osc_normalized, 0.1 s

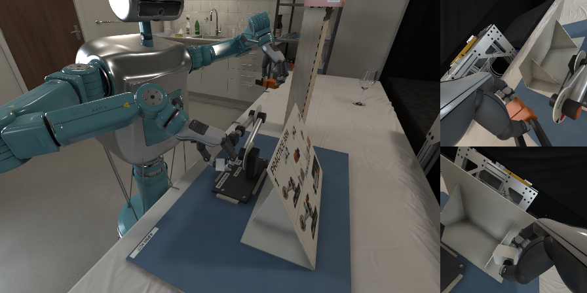R 536 -166 220, 19 25 -95, 95 19 24, 31, tips 15 22 124, 21 68 125, 4 68 125. L 468 301 313, 0 0 -100, -97 24 0, 45, tips 16 -18 124, 21 -77 125, 5 -78 125. Base. Camera 789 -555 558, -47 71 -53, 83 56 1

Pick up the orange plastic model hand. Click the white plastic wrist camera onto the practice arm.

[-0.005, 0.019, 0.034, -0.052, -0.005, 0.060, 0.67, 0.000, 0.000, 0.000, 0.000, 0.000, 0.000, 0.000, 0.000, 0.000, 0.000, 0.000, 0.000, 0.000, 0.000, 0.000, 0.37, 0.000, 0.000, 0.000, 0.000, 0.000, 0.000, 0.000, 0.000, 0.000, 0.000, 0.000, 0.000]
